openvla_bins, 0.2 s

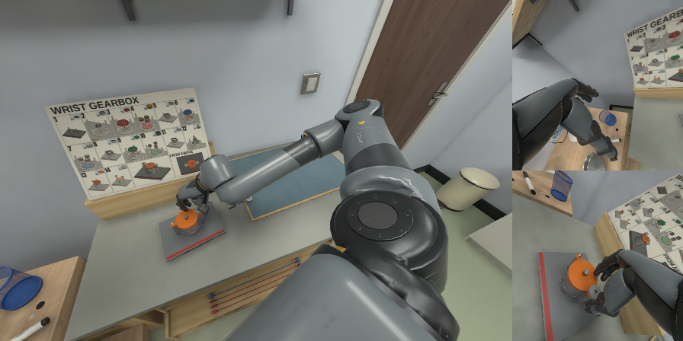R -201 127 589, 0 70 71, -96 -21 20, 51, tips 17 13 124, 27 81 125, 6 81 125, -13 40 66. L -438 36 206, 0 71 71, 88 33 -34, 96, tips 17 13 122, 29 -106 123, 6 -107 125, -18 -107 121. Base. Head -38 45. Camera 603, 0 -71 -71

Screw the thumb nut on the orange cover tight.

125 127 129 128 129 127 136 128 128 128 128 128 128 128 128 128 128 128 128 128 128 128 128 128 128 255 128 128 128 128 128 128 128 128 128 128 128 128 128 128 128 128 128
